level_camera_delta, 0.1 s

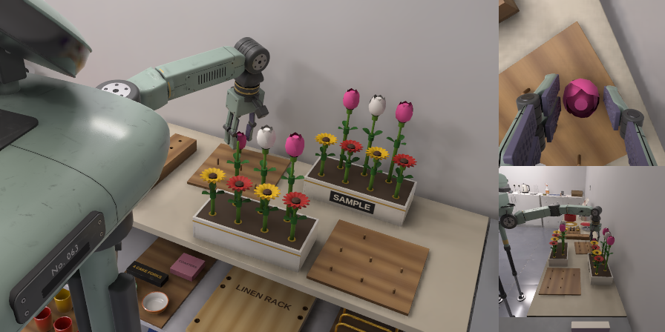R 5 733 1249, -8 99 11, 81 0 59, 47. Base. Camera 799, 2 55 83, 100 -4 0

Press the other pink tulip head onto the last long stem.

R500509500500500500500
